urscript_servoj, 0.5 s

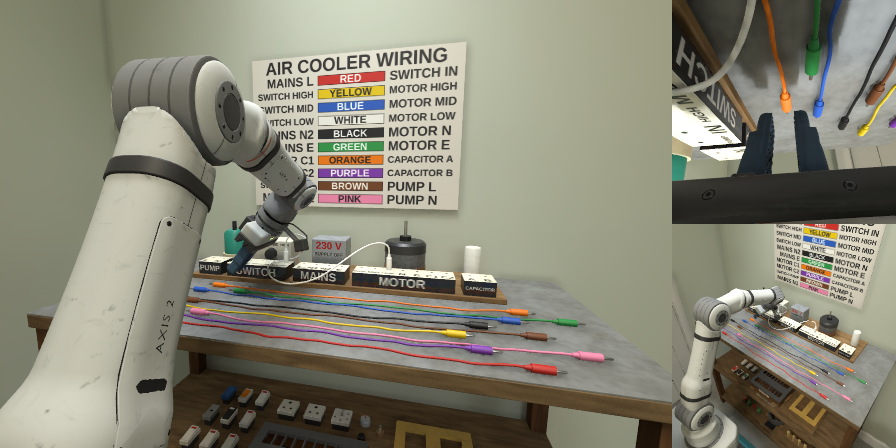R joints -3 21 88 42 73 81, 604 170 53, 1 64 -77, -100 3 0, 17. Torso joints 200. Camera -55 -208 248, 97 22 -14, 22 -97 0
servoj([-0.0517, 0.3679, 1.5329, 0.7271, 1.2718, 1.4181])
rq_move(216)
set_torso([0.200])

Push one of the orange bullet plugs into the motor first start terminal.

servoj([-0.0750, 0.3751, 1.5556, 0.7429, 1.2349, 1.4074])
